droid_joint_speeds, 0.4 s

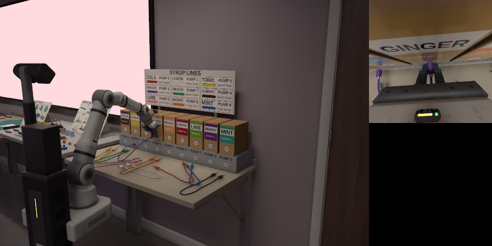R joints 1 24 89 -9 36 16, 723 -35 138, 51 -11 -85, -20 -98 0, 17. Torso joints 340. Base. Camera -1031 -1123 639, 88 43 -20, 44 -90 0

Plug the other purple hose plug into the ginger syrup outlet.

[0.00, 0.00, -0.01, 0.01, 0.01, -0.01, 1.00, 0.000, 0.000, 0.000, 0.000]
